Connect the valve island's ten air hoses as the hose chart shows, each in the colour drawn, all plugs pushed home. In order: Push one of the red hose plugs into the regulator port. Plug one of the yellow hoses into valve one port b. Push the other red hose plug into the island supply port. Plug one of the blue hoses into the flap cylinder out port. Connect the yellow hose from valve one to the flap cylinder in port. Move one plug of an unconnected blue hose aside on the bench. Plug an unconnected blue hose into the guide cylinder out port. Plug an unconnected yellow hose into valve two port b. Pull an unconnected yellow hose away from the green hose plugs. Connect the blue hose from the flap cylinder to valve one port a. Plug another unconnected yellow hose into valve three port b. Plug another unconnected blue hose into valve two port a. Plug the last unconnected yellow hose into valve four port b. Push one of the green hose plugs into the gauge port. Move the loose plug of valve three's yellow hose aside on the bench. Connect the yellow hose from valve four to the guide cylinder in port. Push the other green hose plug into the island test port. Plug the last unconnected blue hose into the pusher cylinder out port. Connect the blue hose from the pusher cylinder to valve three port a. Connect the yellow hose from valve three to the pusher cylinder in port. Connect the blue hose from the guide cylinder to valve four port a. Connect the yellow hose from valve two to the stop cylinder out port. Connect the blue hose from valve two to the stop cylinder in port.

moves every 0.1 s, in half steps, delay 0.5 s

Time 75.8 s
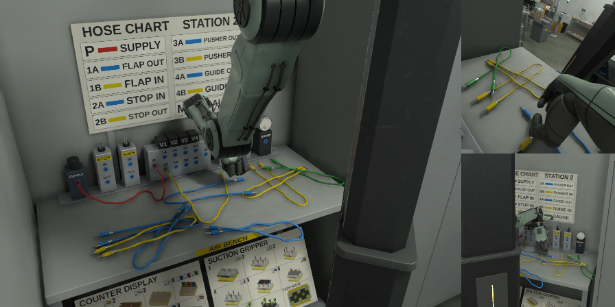C528 R504674546511596527567513427006t522538629i524574630m508553589r487548580e498606468

R498500499499496495500t500498500i500502500
R495500497498492487500
R490502494497488482500
R486504492498486480500
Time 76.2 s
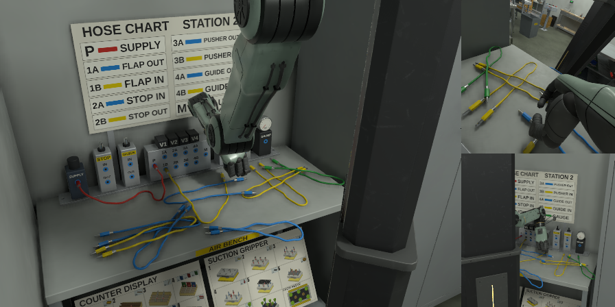C528 R505674545512596526560514421006t522538629i524574630m508553589r487548580e499604470

R488506493499488481500
R493506496499490486500
R497504498500494493500
hold
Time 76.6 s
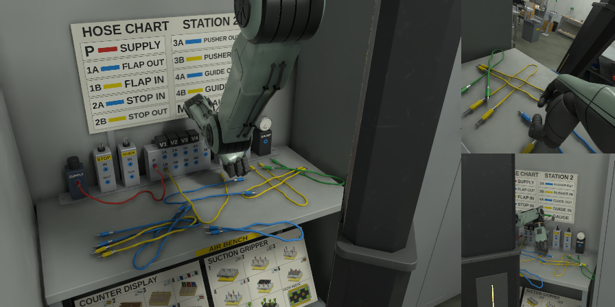C528 R505674544519595525565507424009t522537629i524576630m508553589r487548580e497604470

hold
hold
R506510506500498500500
R514520512500494500500
